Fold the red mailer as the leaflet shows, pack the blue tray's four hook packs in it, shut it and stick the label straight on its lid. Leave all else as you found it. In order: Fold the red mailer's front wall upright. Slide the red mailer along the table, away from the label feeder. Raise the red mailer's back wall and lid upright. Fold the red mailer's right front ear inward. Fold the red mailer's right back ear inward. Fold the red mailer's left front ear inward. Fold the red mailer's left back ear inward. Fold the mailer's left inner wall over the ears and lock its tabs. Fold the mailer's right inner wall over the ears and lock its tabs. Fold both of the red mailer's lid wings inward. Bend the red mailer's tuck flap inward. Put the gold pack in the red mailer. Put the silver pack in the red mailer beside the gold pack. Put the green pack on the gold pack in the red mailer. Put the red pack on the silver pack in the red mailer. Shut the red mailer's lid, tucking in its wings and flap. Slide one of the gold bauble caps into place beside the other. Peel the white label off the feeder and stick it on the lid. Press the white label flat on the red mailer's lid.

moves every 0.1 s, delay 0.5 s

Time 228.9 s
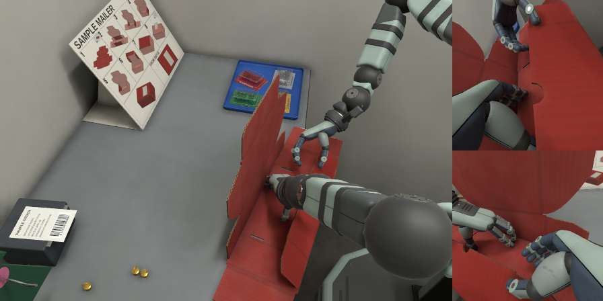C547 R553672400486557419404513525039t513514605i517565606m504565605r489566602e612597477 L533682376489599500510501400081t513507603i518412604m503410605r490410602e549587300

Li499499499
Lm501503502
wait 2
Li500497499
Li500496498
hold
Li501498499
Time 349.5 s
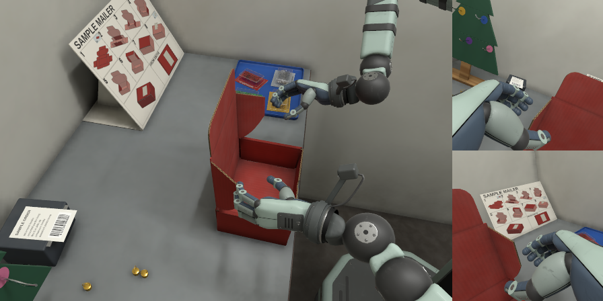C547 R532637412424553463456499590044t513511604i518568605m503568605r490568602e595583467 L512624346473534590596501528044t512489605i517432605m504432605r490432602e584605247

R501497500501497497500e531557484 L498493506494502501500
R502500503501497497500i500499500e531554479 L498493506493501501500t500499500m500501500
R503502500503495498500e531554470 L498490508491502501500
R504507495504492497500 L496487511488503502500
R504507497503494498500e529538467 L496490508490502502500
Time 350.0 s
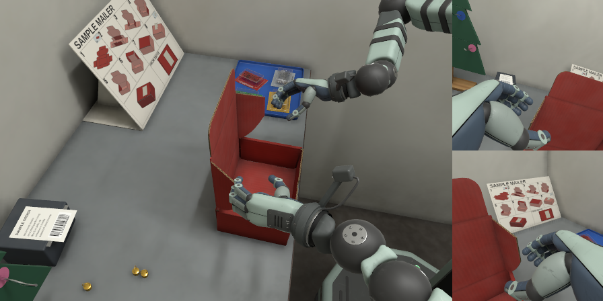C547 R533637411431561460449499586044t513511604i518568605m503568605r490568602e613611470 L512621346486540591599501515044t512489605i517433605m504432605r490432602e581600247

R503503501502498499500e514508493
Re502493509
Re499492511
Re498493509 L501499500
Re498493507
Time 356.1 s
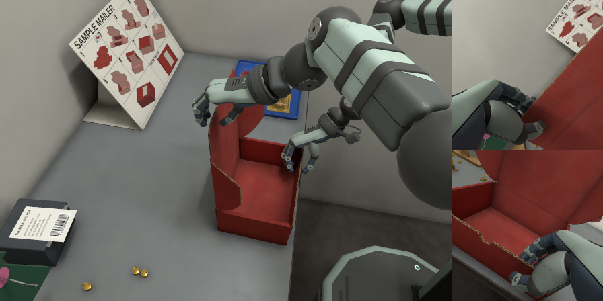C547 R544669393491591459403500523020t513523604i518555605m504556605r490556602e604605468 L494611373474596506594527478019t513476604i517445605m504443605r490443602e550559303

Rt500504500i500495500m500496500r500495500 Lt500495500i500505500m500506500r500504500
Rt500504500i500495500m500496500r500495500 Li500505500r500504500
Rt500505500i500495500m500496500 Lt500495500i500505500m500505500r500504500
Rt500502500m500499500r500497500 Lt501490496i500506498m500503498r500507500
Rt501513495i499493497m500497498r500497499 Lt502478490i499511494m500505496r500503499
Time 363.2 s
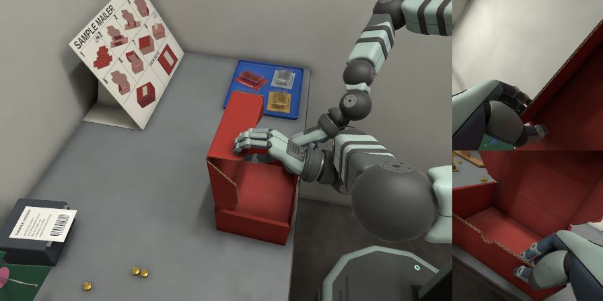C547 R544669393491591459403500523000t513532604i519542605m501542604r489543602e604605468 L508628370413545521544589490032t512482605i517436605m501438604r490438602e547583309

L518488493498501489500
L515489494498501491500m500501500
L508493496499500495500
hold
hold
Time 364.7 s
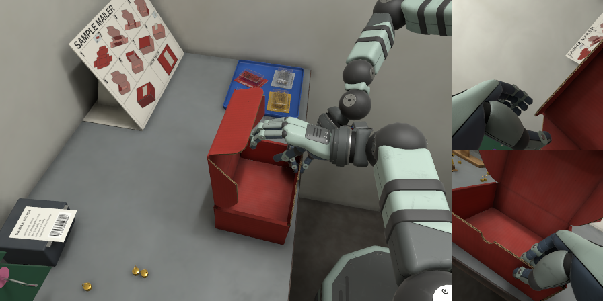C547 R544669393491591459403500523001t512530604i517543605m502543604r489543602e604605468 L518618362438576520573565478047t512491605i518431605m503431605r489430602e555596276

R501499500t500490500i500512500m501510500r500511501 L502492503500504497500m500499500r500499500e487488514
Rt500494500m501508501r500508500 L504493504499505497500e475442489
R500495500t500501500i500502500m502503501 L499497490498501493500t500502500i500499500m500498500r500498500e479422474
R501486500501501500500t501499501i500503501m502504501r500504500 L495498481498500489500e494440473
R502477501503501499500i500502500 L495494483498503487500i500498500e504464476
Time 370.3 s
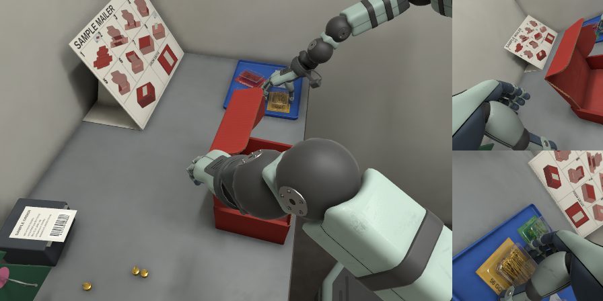C547 R541680473501600499401501516062t513500605i518576605m503575605r489575602e625594481 L499612334508598518565509425070t512502605i518420605m503419605r489419602e560577265

Ri500495500m500495500r500495500
Rt500503500i500495500m500495500r500495500
Rt500498500i500495500m500499500r500495500
Ri500495500r500498500
Ri500495500r500501500
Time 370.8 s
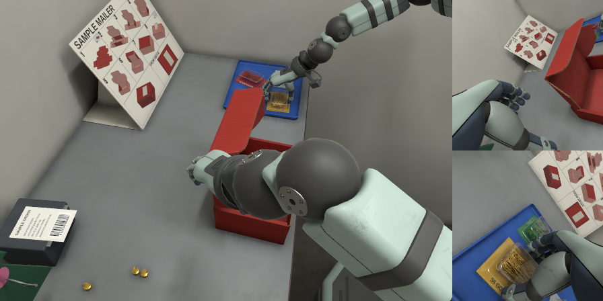C547 R541680473501600499401501516052t513504605i517570605m503568605r490568602e625594481 L499612334508598518565509425070t512502605i518420605m503419605r489419602e560577265

Rt500501500i500499500m500499500r500499500
Rt500508500i500498499m500497499
Rt501514500i500495499m500495499
R501498499t501516500i500493499r500498500e501504499
R501495499t500515499i500492499m500495499
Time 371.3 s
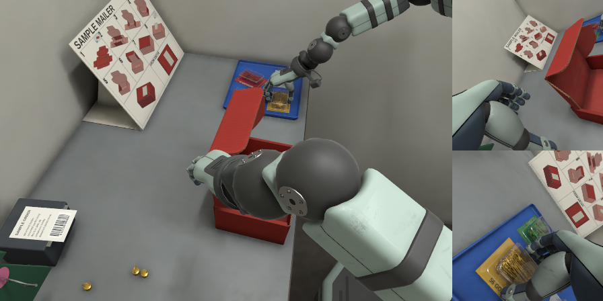C547 R541680473501600499401501516049t513503605i517563606m503565606r489563602e625594481 L499612334508598518565509425070t512502605i518420605m503419605r489419602e560577265

R502494500i500491499r500497499 L501500499
R500493500
R501488499
R501480499
R501474500
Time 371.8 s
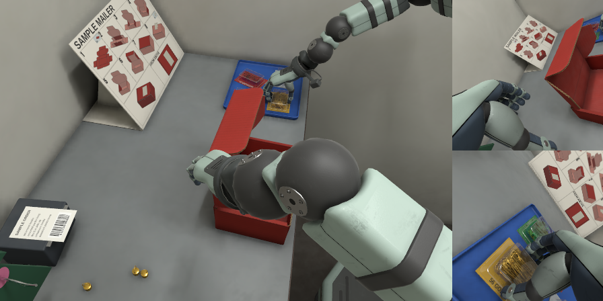C547 R541679473501600499401501516046t513505605i518563605m503563605r489563602e626594481 L499612334508598518565509425070t512502605i518420605m503419605r489419602e560577264

R502472500
R502479500
hold
hold
hold
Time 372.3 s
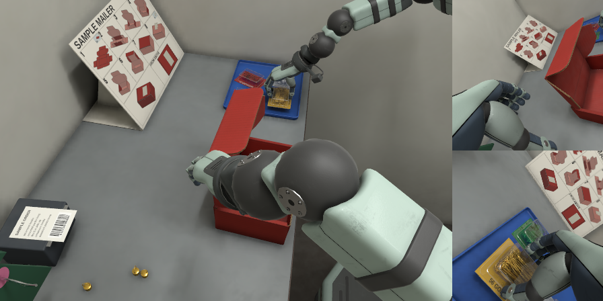C547 R541673473500600499401501516045t513505605i518562606m503563605r489562602e628591482 L499612334508598518565509425070t512502605i518420605m503419605r489419602e560577264

hold
R501499499
R501497496
R502493481500501500500
R503490467500502500500
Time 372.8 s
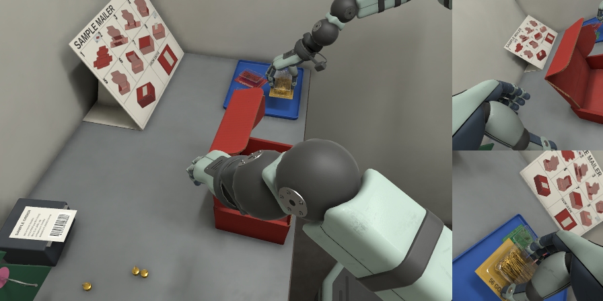C547 R541666473500600499401501516045t513505605i518562606m503563605r489562602e629589482 L499612334508598518565509425070t512502605i518420605m503419605r489419602e560577265

R503489462501503500500
R503489461
R503490461500502500500e484503495
R503490461500503500500
R503489462
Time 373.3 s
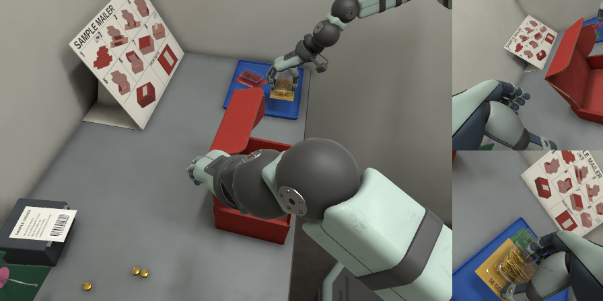C547 R542664466501600499402501518045t513505605i518562606m503563605r489562602e628588482 L499612334508598518565509425070t512502605i518420605m503419605r489419602e560577264

R503488463500502500500
R503489464500503500500
R502491463
R497493462500501500500
R494496462
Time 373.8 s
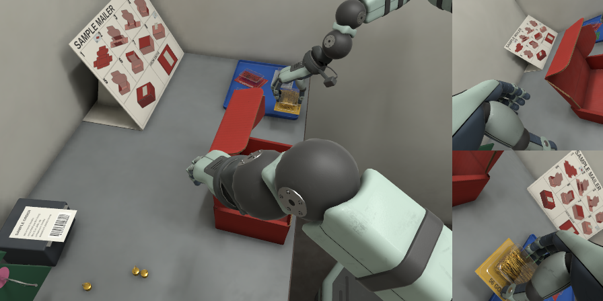C547 R543658445500600500403500522045t513505605i518562606m503562605r489562602e619588480 L499612334508598518565509425070t512502605i518420605m503419605r489419602e560577264

R492498464e463492474
R492499466e464485472 Le498503503
R492499466e465482469
R492500465t499515499e467482465
R492498466e471480464
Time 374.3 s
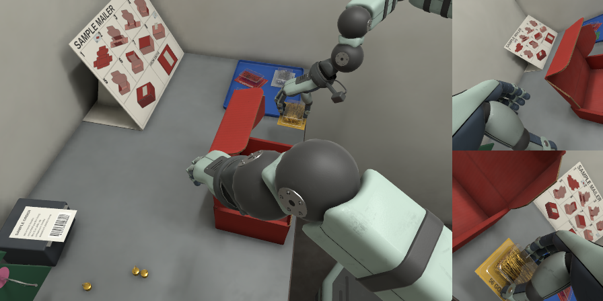C547 R542654425500600500403500525045t513505605i518562606m503562605r489562602e601587471 L499612333508598518565509425070t512502605i518420605m503419605r489419602e560577264

R493499466e475480462
R492499466e477481460
R492499465e480482457
R492499464e484487458
R491500466
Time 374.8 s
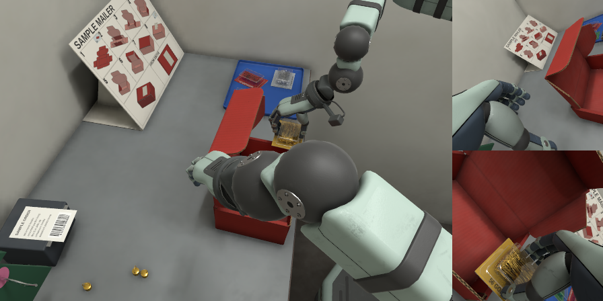C547 R537654406500600500403500525045t513505605i518562606m503563605r489562602e583578453 L498612333508598518565509425070t512502605i518420605m503419605r489419602e560577265

R486500470
R482501474
R480503476
R479505475
R480504476
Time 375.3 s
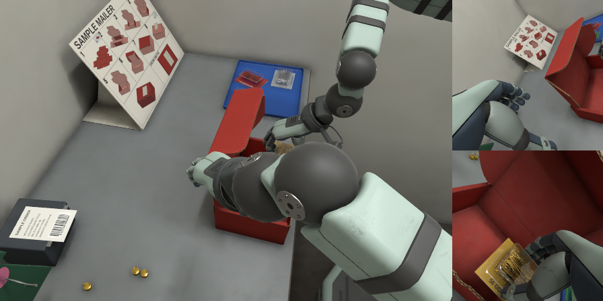C547 R531654387500600500403500525045t513505605i518562606m503563605r489562602e573570431 L499612333508598518565509425070t512502605i518420605m503419605r489419602e560577265

R483504480
R490512489
R497520498
R499525503
R497526504
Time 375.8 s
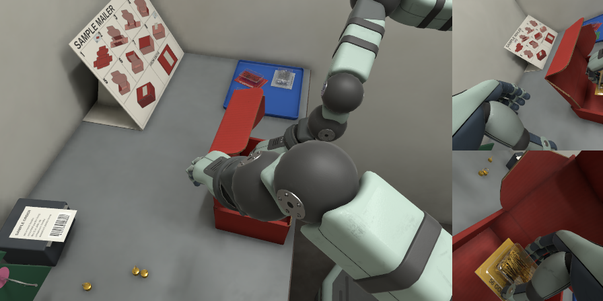C547 R519657373501600500403501525045t513505605i518562606m503563605r489562602e570573416 L498612333508598518565509425070t512502605i518420605m503419605r489419602e559577265

R497526502e501522497
R499524501
R501519501e501518499
R501514501
R502511501
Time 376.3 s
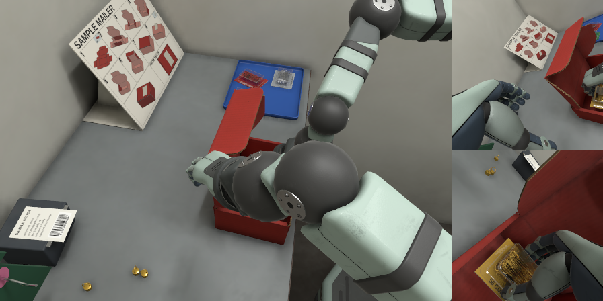C547 R516667371501600500403501525045t513505605i518562606m503563605r489562602e569581411 L499612333508598518565509425070t512502605i518420605m503419605r489419602e559577265

R502508500
R502505500
hold
hold
hold
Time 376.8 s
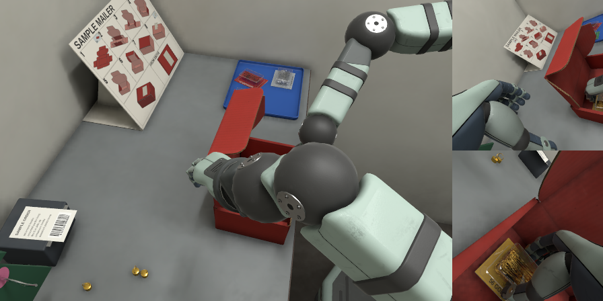C547 R515678371500600500403500525045t513505605i518562606m503563605r489562602e570589410 L498612333508598518565509425070t512502605i518420605m503419605r489419602e559578265

hold
hold
R502499502
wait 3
Rt501528496i499485496m501492498r501497500
R501500500t502539491i499479493m501489496r501495500
Rt501519499i500490498m500495499r500498500
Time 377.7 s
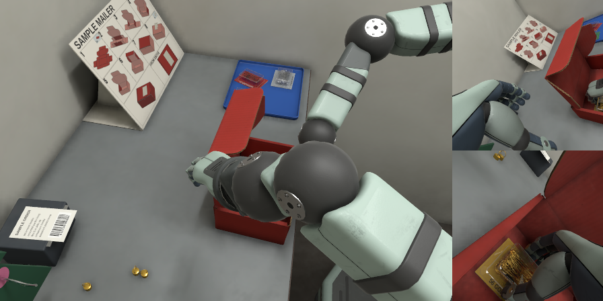C547 R515679371500600500403500525045t513505605i518562606m503563605r489562602e570590410 L499612333508598518565509425070t512502605i518420605m503419605r489419602e559578265

R501500501t500499500i501500500m499500500r499500500
Ri501501500m499501500
R501500501t500499500i500501500m500501500r500501499
Ri500501500m500501500r500502500
Rt500499500i500502500m500502500r500502500
Rt500496500i500506500m500506500r500506500
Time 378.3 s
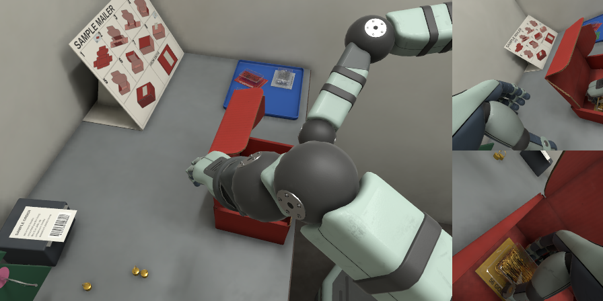C547 R515679371500600500403500525047t513503605i518563605m503563605r489562602e570590410 L499612333508598518565509425070t512502605i518420605m503419605r489419602e559578265

Rt500492500i500512500m500512500r500512500
Rt500491500i500515500m500515500r500515500
Rt500495500i500511500
Rt499500500m501506500
Rt500503500
Rt500503500
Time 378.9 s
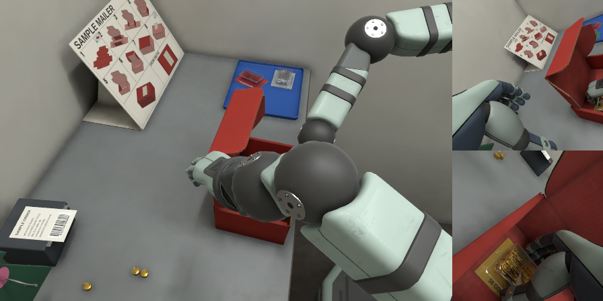C547 R515680371500600500403500525054t513500605i518567605m503567605r489566602e570590410 L499612333508598518565509425070t512502605i518420605m503419605r489419602e559578265

Rt500503500
Rt500503500
Rt500502500
R502491500
R503479500
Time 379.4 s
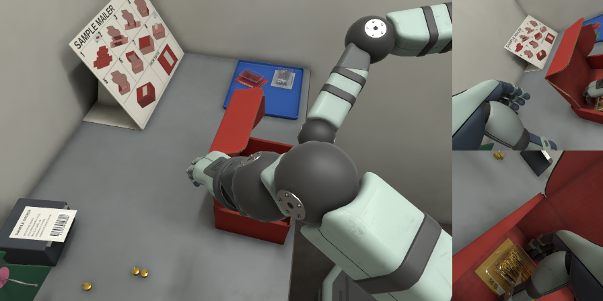C547 R515680371500600500403500525072t513496605i518580606m504580605r489580602e570590410 L499612333508598518565509425070t512502605i518420605m503419605r489419602e559578265

R504471499
R506470499
R510472503
R515476509
R519477512
R520476514e502486520
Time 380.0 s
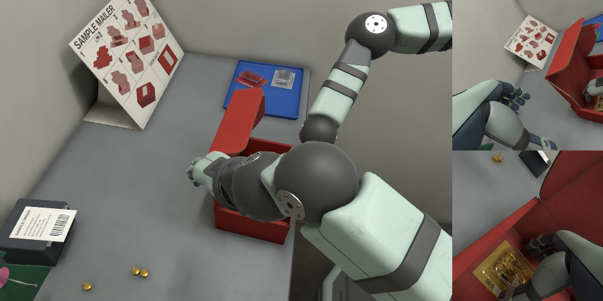C547 R515674371500600500403500525069t513499605i518580606m504580605r489580602e569585411 L498612333508598518565509425070t512502605i518420605m503419605r489419602e559578265

R515481511
R508492505
R503499501
hold
Rr501501500
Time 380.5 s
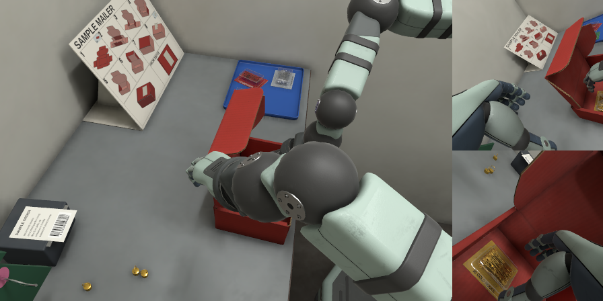C547 R522660374500600500403500525069t513499605i518580606m504580605r489580602e570576419 L499612333508598518565509425070t512502605i518420605m503419605r489419602e559577265

R505499510
R510499525t500499500i500501500m500501500
R513500534r500501500
R514500535
R513500535
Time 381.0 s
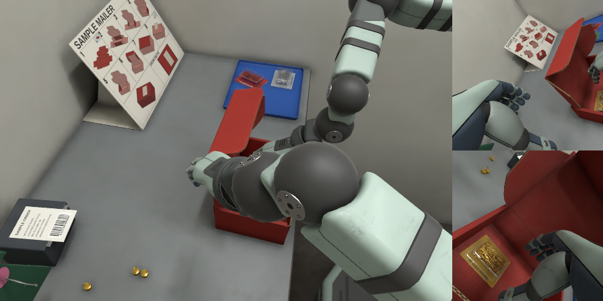C547 R525657376500600500403500525069t513499605i518580606m504580605r489580602e570575421 L498612333508598518565509425070t512502605i518420605m503419605r489419602e560577265

R512501536t500499500m500501500r500501500e513500536
R512500535
R514500534i500501500r500501500
R514500534
R513498534t500499500m500501500r500501500e522501533
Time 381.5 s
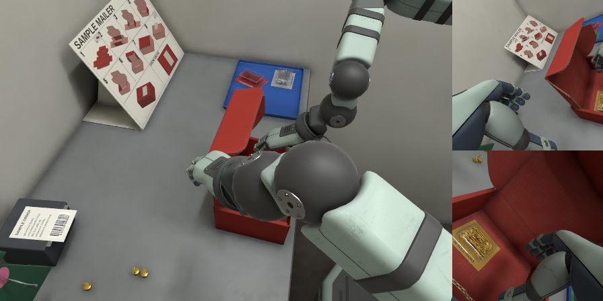C547 R530657390500600500403500525071t513498605i518581606m504581605r490581602e574572436 L499612333508598518565509425070t512502605i518420605m503419605r489419602e560577265

R513499534
R512498534r500501500
R511498535i500501500m500501500r500501500
R512500535
R509501537
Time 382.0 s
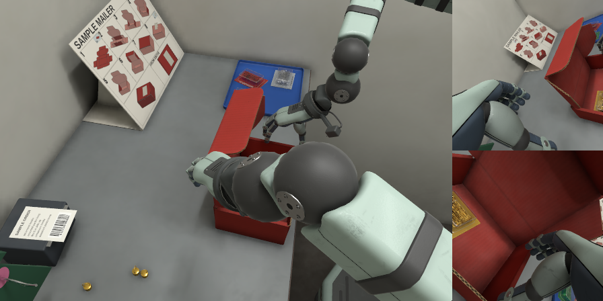C547 R537657409500600500403500525072t513497605i518582606m504582605r490582602e584571454 L499612333508598518565509425070t512502605i518420605m503419605r489419602e560576264

R506504539e535508526
R503505539
R503505539
R503505538
R503504537
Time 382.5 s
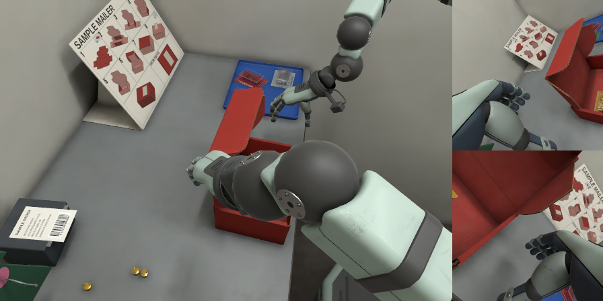C547 R543657427500600500403500525074t512496605i518583606m504583605r490583602e601571470 L499612333508598518565509425070t512502605i518420605m503419605r489419602e560577264

R503504536e524507509
R503505537 Le498502503
R504506538
R503506538
R503505538
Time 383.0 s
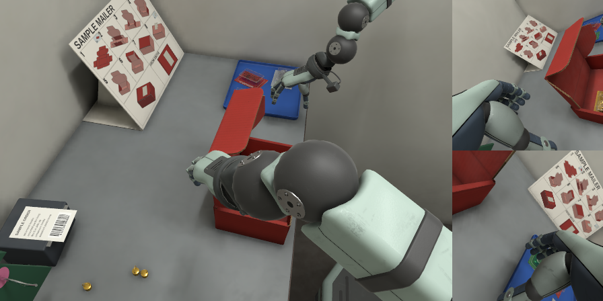C547 R545660449500600500403500525075t512496605i518583606m504583605r490583602e617574480 L499612333508598518565509425070t512502605i518420605m503419605r489419602e560576264

R503505538
R503506539e507506502
R503506539
R503504538
R502503537
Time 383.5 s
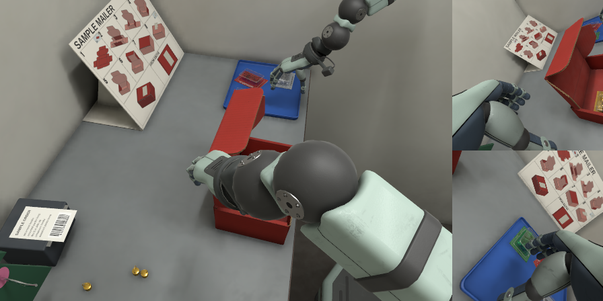C547 R546663469500600500403500525075t512496605i518583606m504583605r490583602e627577483 L499612334508598518565509425070t512502605i518420605m503419605r489419602e559577265

R503505537
R503505537
R502508527
R501512511
R501515501
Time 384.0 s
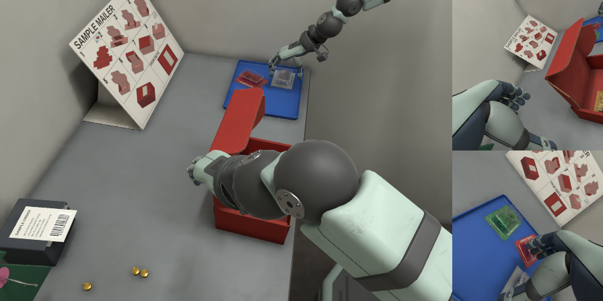C547 R547666491500600500403500525075t512496605i518583606m504583605r490583602e630579483 L499612334508598518565509425070t512502605i518420605m503419605r489419602e559577265

R500516498
R500516499
R500515498
R500511499
hold
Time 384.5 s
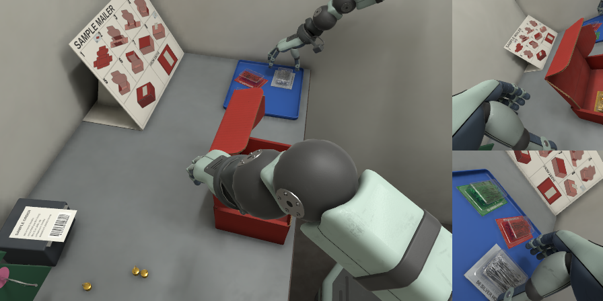C547 R548672504501600500403501525075t512496605i518583606m504583605r490583602e626582482 L499612334508598518565509425070t512502605i518420605m503419605r489419602e559577265

hold
hold
hold
hold
R501499498
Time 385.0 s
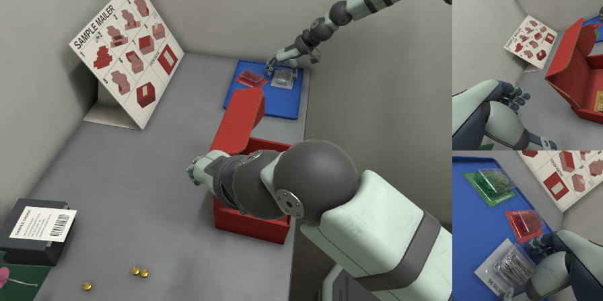C547 R547680504500600500403500525075t512496605i518583606m504583605r490583602e622585481 L499612334508598518565509425070t512502605i518420605m503419605r489419602e559577265

hold
hold
R501498499
Rt500504500i500497500m500497500r500496500
Rt500505500i500496500m500495500r500495500
Ri500496500
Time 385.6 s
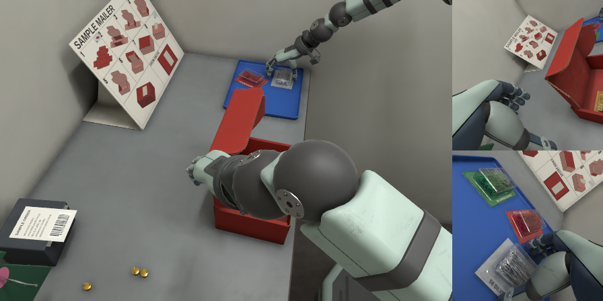C547 R547680504500600500403500525075t512496605i518583606m504583605r490583602e623585481 L499612334508598518565509425070t512502605i518420605m503419605r489419602e559577265

Rt500504500i500496500m500495500r500495500
Rt500504500i500496500m500495500r500495500
Rt500504500i500496500m500495500r500495500
Rt500504500i500496500m500495500r500495500
Rt500504500i500496500m500495500r500495500
Rt500504500i500496500m500495500r500495500
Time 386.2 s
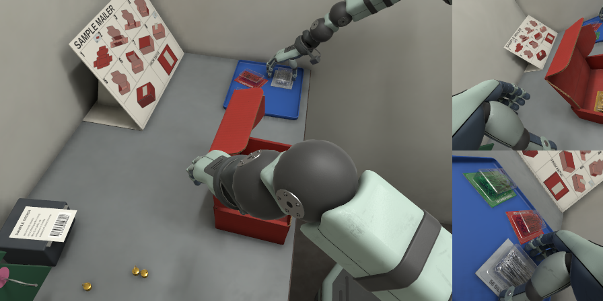C547 R547679504500600500403500525065t513501605i518579606m504578605r490579602e623585481 L499612334508598518565509425070t512502605i518420605m503419605r489419602e559577265

Rt500504500i500496500m500495500r500495500
Rt500504500i500496500m500495500r500495500
Rt500504500i500496500m500495500r500495500
Rt500499500i500495500m499500500r499500500
Ri500495500r500501500
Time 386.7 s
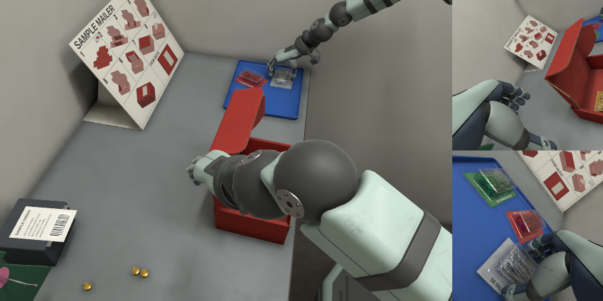C547 R547679504500600500403500525053t513506605i518573606m504571605r490571602e623585481 L499612334508598518565509425070t512502605i518420605m503419605r489419602e559577265

Ri500495500
Rt500506500i500498500m500497500r500499500
Rt500513499i500497499m501495499
R501498499t501518499i499494499m501494499r500498500
R501495499r500498500
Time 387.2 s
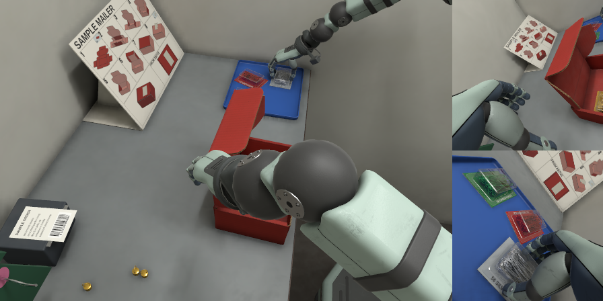C547 R547679504500600500403500525048t513507605i518567606m503567606r489567602e623585481 L499612334508598518565509425070t512502605i518420605m503419605r489419602e559577265

R501493499i499491499m500494499
R501493499t500515498
R501488499r500497499
R501480499i500491499
R501475499
R501473499e511493503
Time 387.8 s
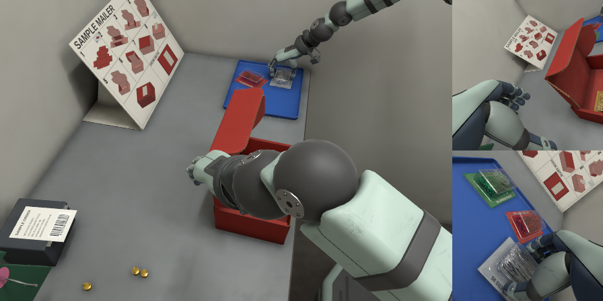C547 R548678503500600500403500525045t513509605i517567605m504566606r489567602e623584481 L499612334508598518565509425070t512502605i518420605m503419605r489419602e559577265

R501479499 Le499498501
R501490499e502498500
hold
hold
hold
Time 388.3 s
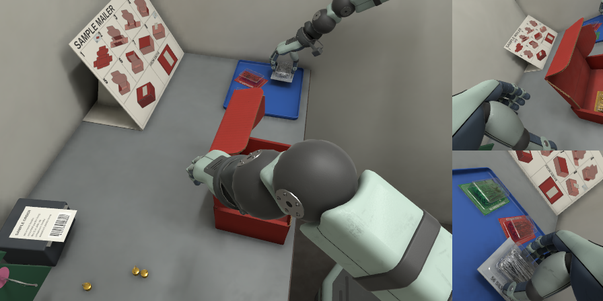C547 R548670503500600500403500525045t513508605i517566605m503566606r489566602e628580483 L499612334508598518565509425070t512502605i518420605m503419605r489419602e559578265

hold
R500496484
R499494469
R498493463
R498493463
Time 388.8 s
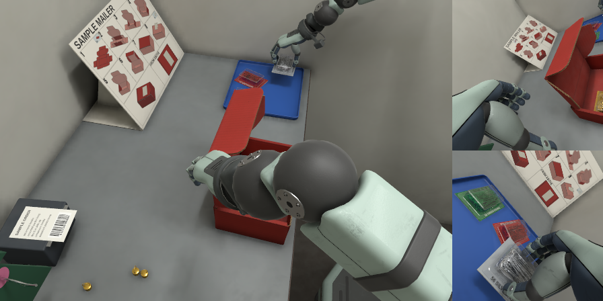C547 R548666503500600500403500525045t513508605i518566605m503566606r489566602e629579483 L499612334508598518565509425070t512502605i518420605m503419605r489419602e559577265

R498493463
R498493462
R499493463
R499492463
R499493464
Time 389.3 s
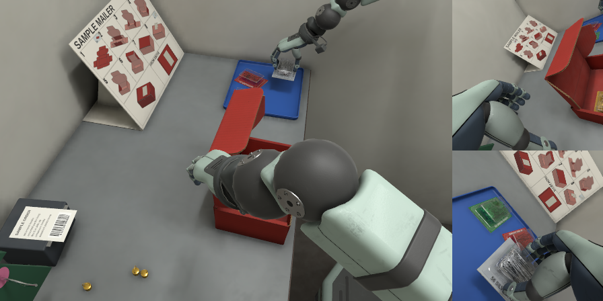C547 R547664491500600500403500525045t513508605i518566605m503566606r489566602e631578483 L499612334508598518565509425070t512502605i518420605m503419605r489419602e559577265

R499494465
R500496463
R500497462
R499495462e478498493
R499493462
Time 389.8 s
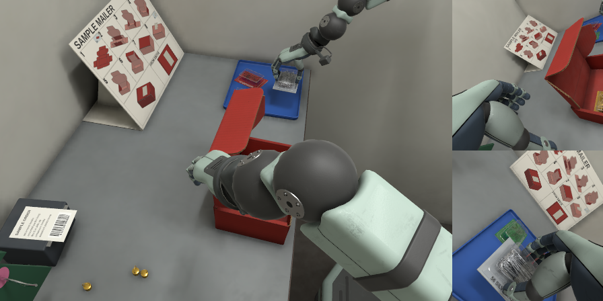C547 R545660471500600500403500525045t513508605i518566605m503566606r489566602e627576483 L499612334508598518565509425070t512502605i518420605m503419605r489419602e559577265

R499493462
R499492463
R499492464
R499493464
R497496465
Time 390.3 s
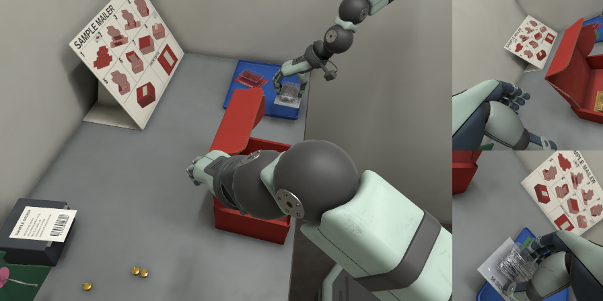C547 R544658451500600500403500525045t513508605i518566605m503566606r489566602e617574479 L499612334508598518565509425070t512502605i518420605m503419605r489419602e559577265

R494498464
R491497463
R490496463
R491497464t499516498i500492499r501499500
R491499466
